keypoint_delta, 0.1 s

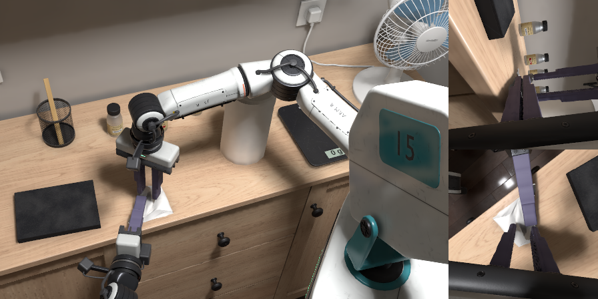R -83 1075 782, 0 100 0, -93 0 38, 27. L -101 1106 766, 7 8 99, 1 -100 8, 2. Camera 1962, 7 76 65, 100 -9 0

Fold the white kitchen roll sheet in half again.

R499510510499500500499500500 L500503500500504500500495500
